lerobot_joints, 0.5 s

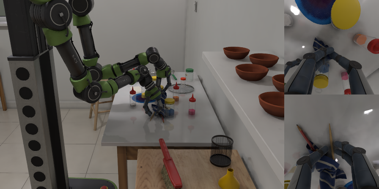R joints -51 16 80 -36 -78 -114, 454 140 23, 0 1 -100, -98 22 0, 14, tips 0 -16 146, 12 15 147, -12 15 147. L joints 7 0 112 -14 -75 -159, 510 297 94, 0 0 -100, 88 48 0, 0, tips 0 3 143, 12 -3 145, -12 -6 146. Torso joints 618. Base. Camera 507 -1347 728, -7 93 -37, 100 7 -1
{"right_j1.pos": -51.0, "right_j2.pos": 15.6, "right_j3.pos": 80.5, "right_j4.pos": -35.8, "right_j5.pos": -77.9, "right_j6.pos": -114.2, "right_grip.pos": 11, "right_thumb_x.pos": 0.0, "right_thumb_y.pos": -15.9, "right_thumb_z.pos": 145.7, "right_index_x.pos": 11.5, "right_index_y.pos": 14.8, "right_index_z.pos": 146.7, "right_middle_x.pos": -11.5, "right_middle_y.pos": 14.6, "right_middle_z.pos": 146.7, "left_j1.pos": 6.5, "left_j2.pos": -0.1, "left_j3.pos": 112.3, "left_j4.pos": -14.5, "left_j5.pos": -74.8, "left_j6.pos": -158.9, "left_grip.pos": 0, "left_thumb_x.pos": 0.0, "left_thumb_y.pos": 3.2, "left_thumb_z.pos": 142.8, "left_index_x.pos": 11.5, "left_index_y.pos": -2.5, "left_index_z.pos": 144.8, "left_middle_x.pos": -11.5, "left_middle_y.pos": -5.9, "left_middle_z.pos": 145.9, "t1.pos": 617.7, "forward.pos": 0.0, "left.pos": 0.0, "turn_left.pos": 0.0}

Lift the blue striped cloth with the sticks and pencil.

{"right_j1.pos": -51.0, "right_j2.pos": 15.6, "right_j3.pos": 80.5, "right_j4.pos": -35.8, "right_j5.pos": -77.9, "right_j6.pos": -114.2, "right_grip.pos": 11, "right_thumb_x.pos": 0.0, "right_thumb_y.pos": -15.9, "right_thumb_z.pos": 145.6, "right_index_x.pos": 11.5, "right_index_y.pos": 14.5, "right_index_z.pos": 146.6, "right_middle_x.pos": -11.5, "right_middle_y.pos": 14.2, "right_middle_z.pos": 146.7, "left_j1.pos": 6.6, "left_j2.pos": -0.1, "left_j3.pos": 112.3, "left_j4.pos": -14.4, "left_j5.pos": -74.8, "left_j6.pos": -159.0, "left_grip.pos": 0, "left_thumb_x.pos": 0.0, "left_thumb_y.pos": -3.7, "left_thumb_z.pos": 139.6, "left_index_x.pos": 11.5, "left_index_y.pos": 3.3, "left_index_z.pos": 141.9, "left_middle_x.pos": -11.5, "left_middle_y.pos": 2.9, "left_middle_z.pos": 141.8, "t1.pos": 617.8, "forward.pos": 0.0, "left.pos": -0.1, "turn_left.pos": 0.0}
